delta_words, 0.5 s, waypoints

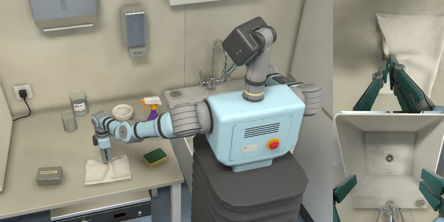R 335 951 1508, 0 100 0, -97 0 -24, 120. L -300 1191 1229, 0 100 0, 20 0 -98, 3. Camera 2077, -1 60 80, 100 2 0

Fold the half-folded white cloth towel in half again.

R right 0 L left 1 up 11 away 8 tipaway 1 tipleft 1 open 29
